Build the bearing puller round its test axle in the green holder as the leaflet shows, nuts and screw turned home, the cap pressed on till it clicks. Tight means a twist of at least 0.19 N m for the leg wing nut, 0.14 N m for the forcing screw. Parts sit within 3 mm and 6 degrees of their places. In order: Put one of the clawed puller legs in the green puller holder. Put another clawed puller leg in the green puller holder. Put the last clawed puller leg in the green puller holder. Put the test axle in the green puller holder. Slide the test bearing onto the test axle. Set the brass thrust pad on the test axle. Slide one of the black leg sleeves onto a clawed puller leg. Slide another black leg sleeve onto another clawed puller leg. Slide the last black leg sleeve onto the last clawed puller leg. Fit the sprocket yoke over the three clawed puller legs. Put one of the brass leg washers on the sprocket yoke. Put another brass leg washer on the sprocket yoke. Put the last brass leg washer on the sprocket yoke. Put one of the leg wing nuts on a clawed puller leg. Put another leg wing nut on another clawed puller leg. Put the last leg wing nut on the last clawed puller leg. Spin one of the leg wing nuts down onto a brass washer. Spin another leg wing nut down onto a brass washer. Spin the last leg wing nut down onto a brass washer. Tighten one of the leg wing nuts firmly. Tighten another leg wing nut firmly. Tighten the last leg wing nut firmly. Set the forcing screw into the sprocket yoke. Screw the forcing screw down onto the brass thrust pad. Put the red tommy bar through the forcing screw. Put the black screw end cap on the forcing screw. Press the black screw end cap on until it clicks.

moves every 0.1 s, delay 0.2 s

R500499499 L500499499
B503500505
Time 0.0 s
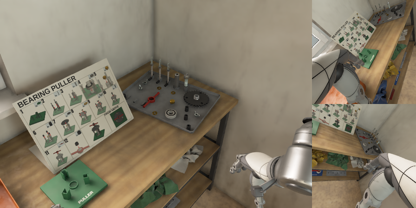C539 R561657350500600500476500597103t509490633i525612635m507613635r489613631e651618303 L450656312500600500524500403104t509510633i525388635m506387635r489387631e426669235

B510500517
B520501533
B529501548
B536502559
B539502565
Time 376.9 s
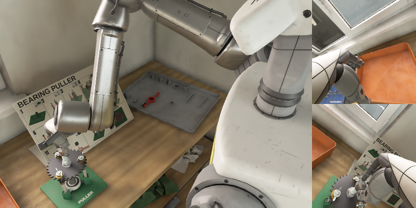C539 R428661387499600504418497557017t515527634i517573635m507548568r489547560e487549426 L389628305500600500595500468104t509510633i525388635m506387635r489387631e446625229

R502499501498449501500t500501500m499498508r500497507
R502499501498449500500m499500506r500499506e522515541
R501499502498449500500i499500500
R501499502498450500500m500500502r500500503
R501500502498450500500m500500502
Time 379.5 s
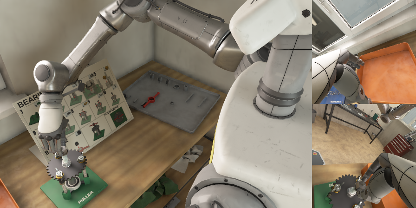C539 R428661387499600497504497400008t516532634i517567635m507547577r489543569e491566444 L389628305500600500595500468104t509510633i525388635m506387635r489387631e446625229

R502499500500539501500t502518495m500500497r500500497
R502499501500548500500t502519495m500500497r500501497
R502499501500551500500t502519495m500500497r500501497
R501500500500551501500t502519495m500500497r500501497
R501500500500551501500t502519494m500500497r500501498
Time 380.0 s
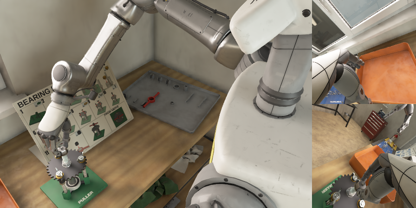C539 R427661387497600498442497418008t516532634i518567635m507547572r489544564e499558450 L389628305500600500595500468104t509510633i525388635m506387635r489387631e446625229

R502500500500552501500t502519495m500501498r500501498
R502500500501551501500t502519495m500501498r500501499
R502500499501551500500t502519494m500501499r500501499e477491461
R501500499501551500500
R501500499502551500500e475494450
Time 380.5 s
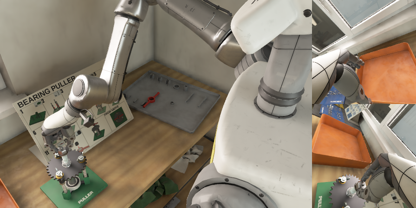C539 R428661387497600501400497501009t515532635i518567635m507548568r489546561e493552439 L389628305500600500595500468104t509510633i525388635m506387635r489387631e446625229

R502499500502552500500e476497447
R501499500502552500500
R501500499502551500500e481509456
R501500500501550500500
R502499500501544500500
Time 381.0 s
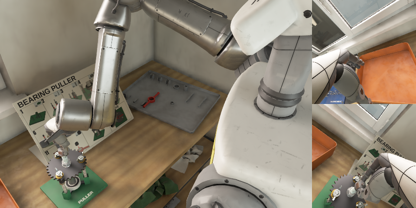C539 R428661387500600503444498583009t516532634i518567635m507548568r489546560e482551415 L389628305500600500595500468104t509510633i525388635m506387635r489387631e446625229

R502500499501535499500e489515478
R501500499501519499500
R501499500
hold
hold
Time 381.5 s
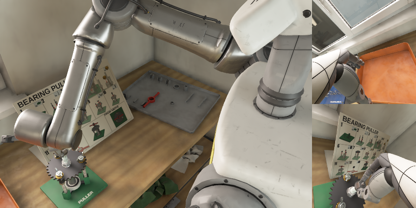C539 R428661387502600503501497600008t516533634i518567635m507548568r489546560e478556407 L389628305500600500595500468104t509510633i525388635m506387635r489387631e446625229

R501499500500497500500t502512497i501489497
R501499500500492500500t500503499i500497499
R501499501500485501500t500499500i500501500
R501499501500477501500
R501499501500463500500t500499500
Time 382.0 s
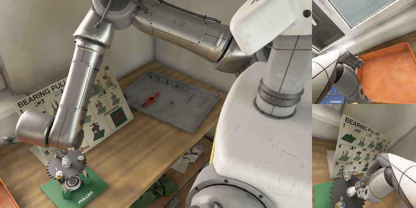C539 R428661387502600504489496599010t515532634i517569636m507548568r489546560e479555408 L389628305500600500595500468104t509510633i525388635m506387635r489387631e446625229

R501500502499449500500i500500499e514487530
R502500502499443500500t499497500i500502500
R503499501499442500500t499497500i500504500
R503499501499441500500i500503500
R503500501498441500500t500500499i500502500m500499504r500498504e528519564
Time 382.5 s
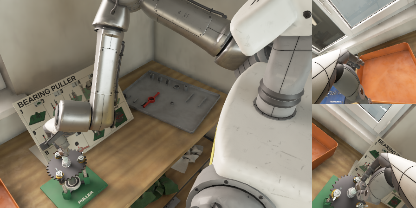C539 R427661387499600504414497551016t515527634i517572636m507548568r489546560e487550425 L389628305500600500595500468104t509510633i525388635m506387635r489387631e446625229

R502500501498442500500t500501500i499501500m500499506r500497507
R501499502498442501500t500501500m500500506r500497507
R501499502498441501500m500500507r500499506
R501499501498442500500m500500506r500500504
R501499501498442499500m500499504r500501503e492516499
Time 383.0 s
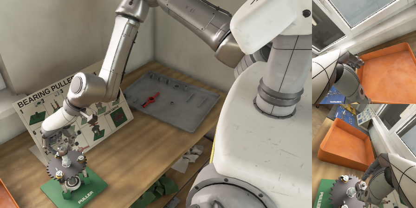C539 R427661386496600501416497446017t515527634i517574636m507547575r489543568e499556449 L389628305500600500595500468104t509510633i525388635m506387635r489387631e446625229

R501499502498443499500m500500502
R501500504499451499500
R501500501499462499500
R501499500499479499500
R502498500500493499500
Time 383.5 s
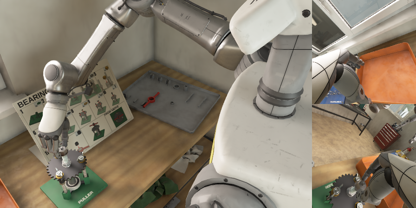C539 R428661387497600497496497400017t515527634i517574636m507547580r489544571e492564445 L389628305500600500595499468104t509510633i525388635m506387635r489387631e446625229

R502498501
hold
Rt501502500i500498500
Rt501506500i500495500
Ri500495500
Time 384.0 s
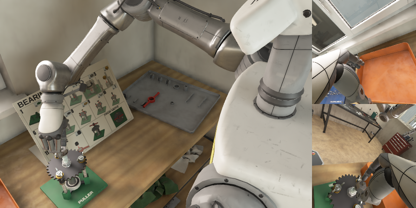C539 R428661387498600497502497400016t515528634i517574636m507547580r489544571e491565443 L389628305500600500595500468104t509510633i525388635m506387635r489387631e446625229

Rt501505500i500494500
Rt500499500i500494500
Rt500503499i500497499
Rt501511497i501491497m500500499r500500498
Rt502518495i503486495m500500496r500500497
R501499501500502500500t502519494i503484494r500500497
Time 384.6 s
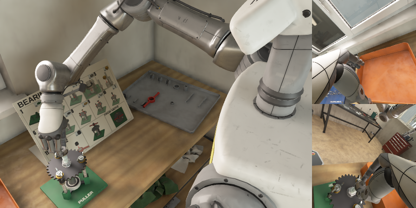C539 R428661387499600497502497400010t515531634i516568636m507547580r489544571e491565443 L389628305500600500595500468104t509510633i525388635m506387635r489387631e446625229

R502499500500511500500t502518494i503483494m500500497r500500497
R502499500500523501500t502518495m500500497r500500497
R502499500500536501500t502518495i502484495m500500497r500500497
R502499500499546501500t502518495m500500497r500501497
R502499500499550501500t502518495m500500497r500501497
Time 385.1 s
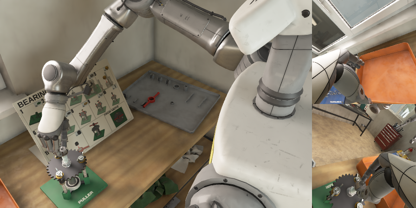C539 R427661387498600498469497405008t516532634i518567635m507547574r489544565e495562448 L389628305500600500595499468104t509510633i525388635m506387635r489387631e446625229

R502499499500551500500t502518495m500500497r500501497
R502499499500550500500t502519495m500500497r500501497
R502499499501550501500t502519495m500501497
R502499499501551501500t502519495r500501499
R502499499501551501500t502518494
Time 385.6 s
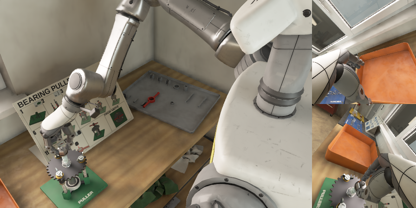C539 R427661387497600500405497470008t515532634i518567635m507547569r489546561e498555447 L389628305500600500595499468104t509510633i525388635m506387635r489387631e446625229

R502500499501551500500t502518494m500501499e475493457
R501500499501551500500t502519494
R501499499502551500500t502518495e475498450
R501499499502551500500t502518495e477502450
R501500499501551500500t503519494
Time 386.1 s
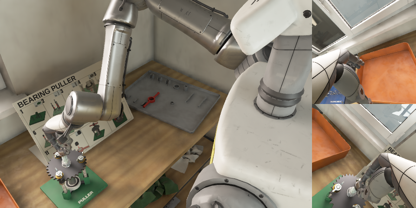C539 R428661387499600502421498561009t516532634i518567635m507549568r489546561e486552426 L389628305500600499595500468104t509510633i525388635m506387635r489387631e446625229

R502499499501549500500e483512462
R502499499501544499500
R501499499501537499500t503518495
R501499499501522500500
R501499499501508500500
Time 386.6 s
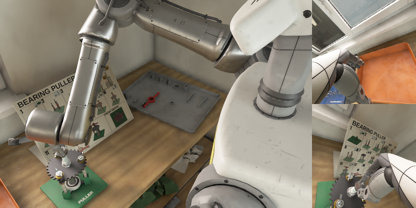C539 R428661387502600503495497600009t516533634i517567635m507549568r489546561e479557410 L389628305500600500595500468104t509510633i525388635m506387635r489387631e446625229

hold
hold
R501499500500496500500t502513496i501487496
R501499500500491500500t500504499i500496499
R501499501500485500500t500499500i501500500
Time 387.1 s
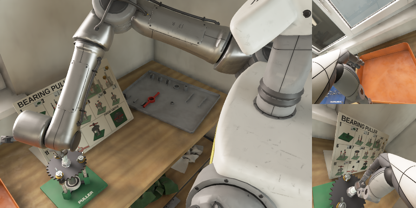C539 R428661387502600504499496600009t516533634i517568636m507549568r489546561e478558409 L389628305500600500595500468104t509510633i525388635m506387635r489387631e446625229

R502499501500478500500i501500500e505492509
R501499501500464501500t500499500i501500500
R501500501499451500500i500500499
R503500501499445500500t500498500i500502500e517492539
R503499502499444501500t499497499i499504499m500499504r500499503
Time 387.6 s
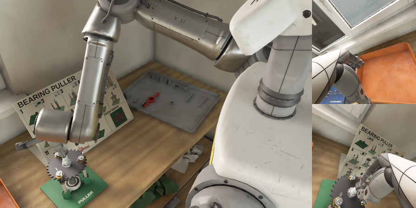C539 R427661387500600504446496584013t515530635i518570636m507549568r489546561e482553417 L389628305500600500595500468104t509510633i525388635m506387635r489387631e446625229

R502499502499444500500t500497499i499504500m500498507r500499506e523503551
R502500501499444500500t500499500i499502500m500498508r500499506e525508551
R502500501498444500500m499499507r500499506
R502499501498446500500m499500505r500499505e523514541
R502499502498453500500
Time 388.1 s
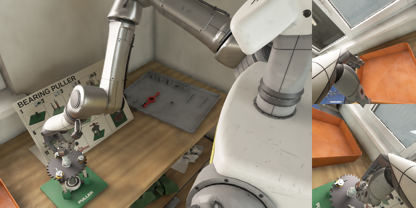C539 R428662386497600503400497493017t515527634i516574636m507547576r489545567e494554442 L389628305500600500595500468104t509510633i525388635m506387635r489387631e446625229

R502499502498462500500m500501502r500499502
R501499502498478500500
R501499502498493500500
Rm500500501
hold
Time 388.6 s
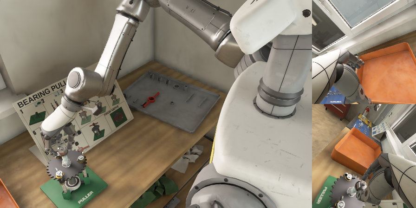C539 R428661387496600500420497441017t515528634i516574636m507547579r489543571e499557450 L389628305500600500595500468104t509510633i525388635m506387635r489387631e446625229

hold
R501499501500500500500
Rt501504500i500496500
R501499500t501505500i500494500
Rt501505500i500494500
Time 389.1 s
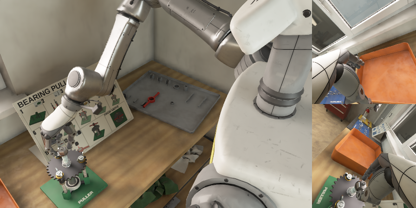C539 R428661387496600500420497441015t515528634i516574636m507547580r489543571e500557450 L389628305500600500595500468104t509510633i525388635m506387635r489387631e446625229

Rt500502500i500494500
Rt500505499i500494499
Rt502517495i503483494m500500498r500501498
Rt503528490i505474489m500500496r500500497
Rt503530488i505472487r500500497
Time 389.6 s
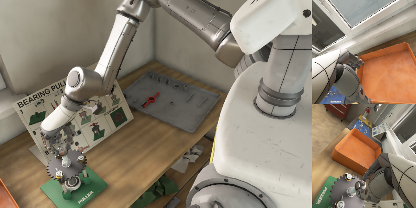C539 R428661387496600500420497441009t515532634i517567636m507547580r489543571e499557450 L389628305500600500595500468104t509510633i525388635m506387635r489387631e446625229

R502499500500506500500t503531488i504471487m500500497r500500497
R502499499500517500500t503531488i502471487m500500497r500500497
R502499499500526500500t504531488m500500497r500500497e494496491
R502499500500531500500t504531488m500500497r500500497
R501499499500533501500t504529489i504473488m500500497r500501497e488494482
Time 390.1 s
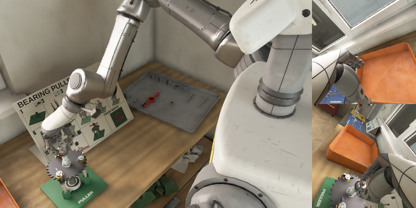C539 R428661387497600500408497460008t516533634i518566635m507547574r489544566e499556448 L389628305500600500595500468104t509510633i525388635m506387635r489387631e446625229

R501499499501533501500t503528489i503474489m500500497r500501497
R501499500501534500500t504528490i505475490m500500497r500501497
R502499500501536500500t504528490m500500497r500501498e482494469
R502499499501534500500t504527490m500501498
R501499497501528500500t504526490r500502499e484497470
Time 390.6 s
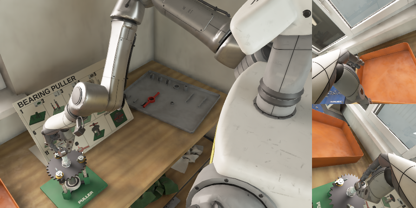C539 R428661388498600502403497523007t516533634i526565636m507547569r489545561e492553437 L389628305500600499595500468104t509510633i525388635m506387635r489387631e446625229

R501499497501522500500i493476489m500501499
R501499498501517501500
R501499498500512501500
R501499499500506500500t507525491i493474488
Rt508525491e498499493
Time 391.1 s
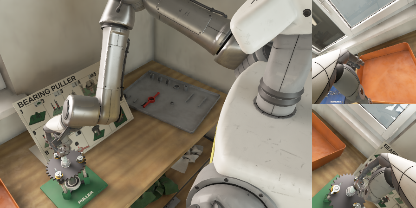C539 R428661387498600503418497558006t516534634i529565636m507549568r489547560e487552427 L389628305500600500595500468104t509510633i525388635m506387635r489387631e446625229

Rt509525491i496475489
Rt510527490i502478491
R502499500t509525492i502480493
Rt504511498i498490497
R501498500t500499500i499499500
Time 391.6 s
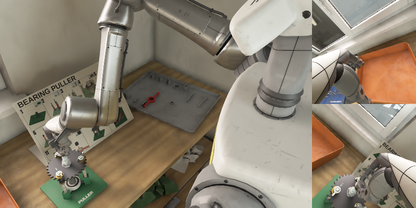C539 R428662387499600503419497558010t515532634i520567636m507549568r489547560e486551426 L389628305500600500595500468104t509510633i525388635m506387635r489387631e446625229

Rt500499500i499500500
Rt500499500
Rt500499500i499500499
Rt500499500i500501499
R502494501t499495499i499505499m500499502r500499502
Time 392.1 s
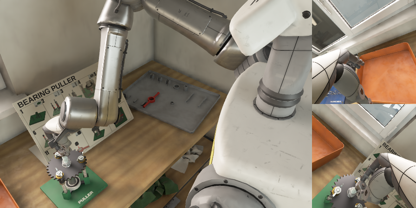C539 R428661387499600504419497559014t515528635i519569636m507549568r489547560e486551425 L389628305500600500595500468104t509510633i525388635m506387635r489387631e446625229

R502488500i498508499m500499506r500498505
R502483500t500498500m500498508r500499506
R501482501i499503500m500499508r500499506
R501487501m500500506r500499505
Rt500501500i500499501m500501504r500498504
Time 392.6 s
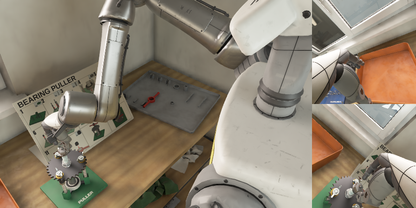C539 R428655387498600504419497559020t514525634i517577635m507546576r489545566e489547426 L389628305500600500595500468104t509510633i525388635m506387635r489387631e446625229

Rr500499503
R501499500
Rm500500501
Rt500498500i500503500m500500502
Rt498490502i501512502m499499515
Rt496477502i504524502m498516539
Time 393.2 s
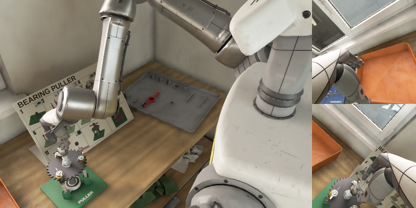C539 R428654387499600504419497559020t514525634i517577636m507547580r489544571e489546426 L389628305500600500595500468104t509510633i525388635m506387635r489387631e446625229

Rt496473499i505529499m497545550
Rt496476496i506522497m499556537
Ri505512497m502543514
Ri504505499m503525502
Rm502513500
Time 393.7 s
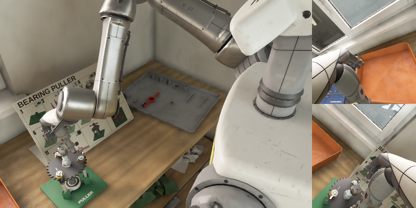C539 R428654387499600504419497559096t509493633i524611635m505600635r489544571e489546426 L389628305500600500595500468104t509510633i525388635m506387635r489387631e446625229

Rt500499500
R502499501t500502501i500499500m500499500
R506497506t501508501i500497500m500494500
R512493514t502511501i500495500m500491500e508493510
R520495524t502512500i500494499m500490500e514493520
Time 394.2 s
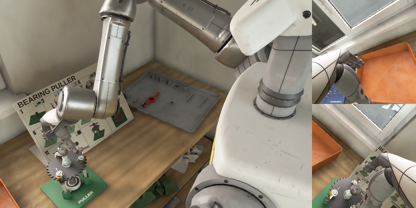C539 R428653388499600504419497559099t509493634i525607636m507609635r489544571e490546427 L389628305500600500595500468104t509510633i525388635m506387635r489387631e446625229

R528502534t502510500i500497498m500489500e518500531
R532508539499499500500t502509500i500498498m500489500e523513546
R532510540t502510500i500496499m500489500e526520550
R533511541t502510500i500493500m500489500e531526552
R533511541500500499500t501503500i500490500m500495500e535525549
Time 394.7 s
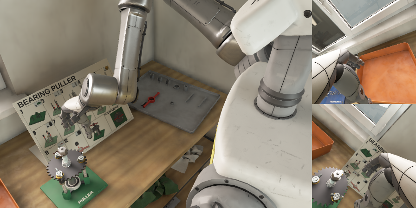C539 R442655405498600503419497558070t512510634i525600636m507592635r489544571e502548447 L389628305500600500595500468104t509510633i525388635m506387635r489387631e446625229

R533512541t500503500i500490500m500496500e540527547
R532512541t499500500i500501500e544525543
R531512542499499500500t501510499i500499500m500494499r500500499e547522536
R530511543t500501500i500498500m500499500r500500501e552522533
R529511543t500501500m500501500e554522529
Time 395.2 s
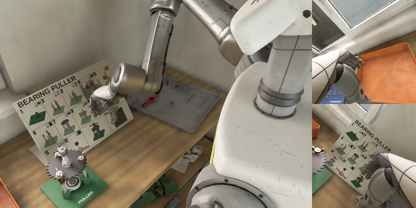C539 R459661428499600502418498557054t513517634i525592636m507584635r489544571e525561471 L389628305500600500595500468104t509510633i525388635m506387635r489387631e446625229

R528511544t499497501i500495500r500500501e554521523
R526511545t500499500e552515517
R525511545500500500500
R523511545499499499500e548511508
R522511546e544509505
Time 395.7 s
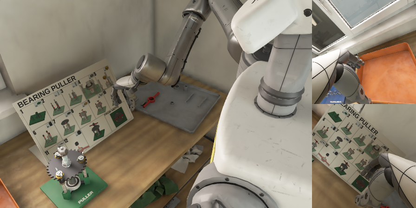C539 R474668453499600502418498557051t513517634i525585636m507585635r489544572e555570483 L389628305500600500595500468104t509510633i525388635m506387635r489387631e446625229

R521511548e538504502
R519510547e530501500
R518510547
R517510548500499501500
R517511548
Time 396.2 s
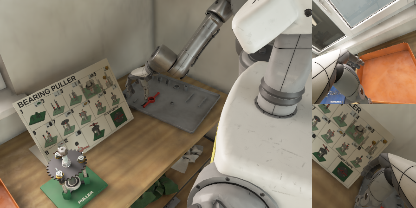C539 R484674479500600501417499556051t513517634i525585636m507585635r489544572e575572484 L389628305500600500595500468104t509510633i525388635m506387635r489387631e446625229

R517510547500500500500
R517514546500500500500
R516520544
R513526536
R509532525500500500500
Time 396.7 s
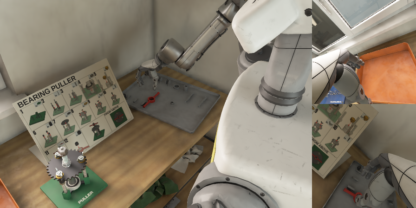C539 R493683505500600500416500555051t513517634i525585636m507585635r489544572e582576484 L389628305500600500595500468104t509510633i525388635m506387635r489387631e446625229

R505531513
R503525505
R502514501
R501504499
hold
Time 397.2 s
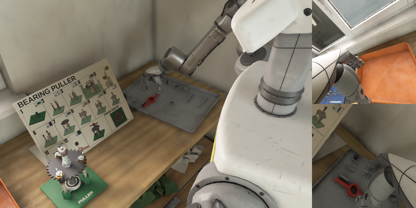C539 R496697513500600499416501555051t513517634i525585636m507585635r489544572e580587486 L389628306500600499595500468104t509510633i525388635m506387635r489387631e446625229

hold
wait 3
R500498498
hold
hold
R500507499500499500500
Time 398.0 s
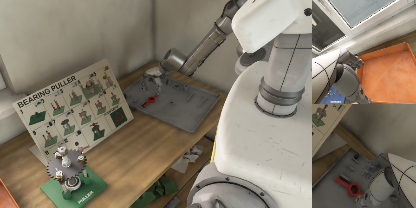C539 R495697512500600500416500555051t513517634i525585636m507585635r489544572e580587486 L389628305500600499595500468104t509510633i525388635m506387635r489387631e446625229

R500515499
R501520499500499500500
R501520499
R501516499
R501511498
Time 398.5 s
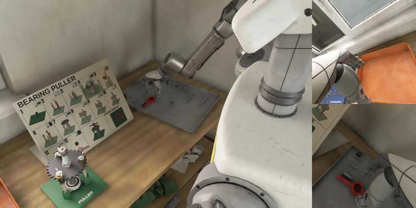C539 R495704512500600500416500554051t513517634i525585636m507585635r489544572e579594486 L389628305500600499595500468104t509510633i525388635m506387635r489387631e446625229

R501505499
hold
hold
hold
Rt500503500i500496500m500497500
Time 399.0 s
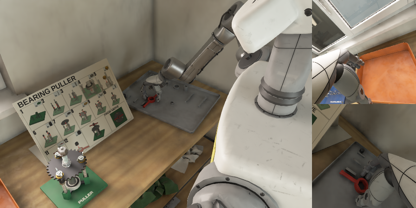C539 R495708512500600500416500554051t513517634i525585636m507585635r489544572e579597486 L389628305500600499595500468104t509510633i525388635m506387635r489387631e446625229

Rt501505500i500495500m500495500
Ri500495500m500495500
Rt501504500i500495500m500495500
Rt501503500i500494500m500495500
Rt501503500i500494500m500495500
Rt501503500i500494500m500495500
Rt500499500i500494500m500495500
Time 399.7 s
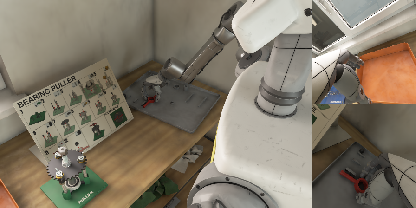C539 R495708512500600500416500554037t514523634i525577636m507576635r489544572e579597486 L389628305500600499595500468104t509510633i525388635m506387635r489387631e446625229

Ri500494500m500499500
Rt500503499i500498499m500499499
Rt501512499i500497499m500497499r500500498
Rt502518497i499494498m500493498r500500497
Rt502518496i499492498m500492497r500500497
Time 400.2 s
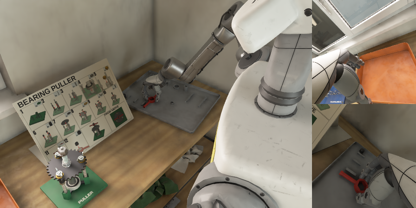C539 R495708512500600500416500554033t514523634i526572636m507573635r489544572e579597486 L389628305500600499595500468104t509510633i525388635m506387635r489387631e446625229

Rt501518496i499490498m500490497r500500497
Rt501516496i499489497r500500497
Rt501516496m500493498r500500497
Rt501516496i498489497r500500497
R500496499t501516496r500501497
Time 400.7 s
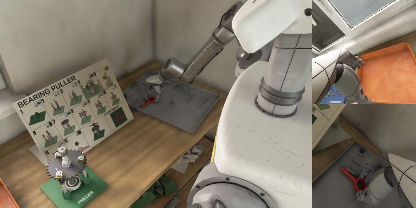C539 R495708512500600500416500554027t515527634i526572636m507570635r489544567e579597486 L389628305500600499595500468104t509510633i525388635m506387635r489387631e446625229

R500490499t501516496r500501497
R499481496t501516496r500501497
R499473490t501517496
R494469479500501500500t501517496r500501498e497473499
R490471466500502500500t501517496e493475499
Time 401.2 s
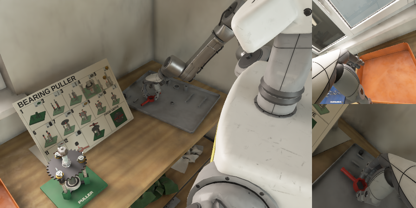C539 R495703511500600500416500554027t515527634i526572635m507570635r489545562e579591486 L389628306500600499595500468104t509510633i525388635m506387635r489387631e446625229

R486475456t501517496m499494498r500502499
R485478453500501500500t501517496
R485481451500501499500t501517496
R485482452500501499500t501517496
R484482451500501500500t501516495e478496501
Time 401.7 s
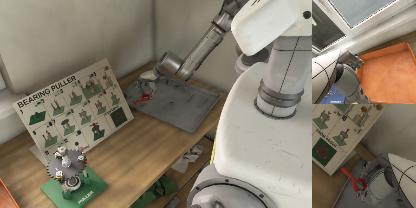C539 R488690491499600500417499556027t515527634i526572635m506570635r489547560e576582486 L389628305500600499595500468104t509510633i525388635m506387635r489387631e446625229

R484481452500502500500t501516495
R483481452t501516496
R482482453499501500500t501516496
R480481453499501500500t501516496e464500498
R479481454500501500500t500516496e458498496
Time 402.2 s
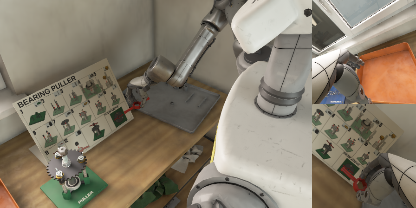C539 R479680465500600500419499558027t515527634i526572635m506569634r489547560e564581486 L389628305500600499595500468104t509510633i525388635m506387635r489387631e446625229

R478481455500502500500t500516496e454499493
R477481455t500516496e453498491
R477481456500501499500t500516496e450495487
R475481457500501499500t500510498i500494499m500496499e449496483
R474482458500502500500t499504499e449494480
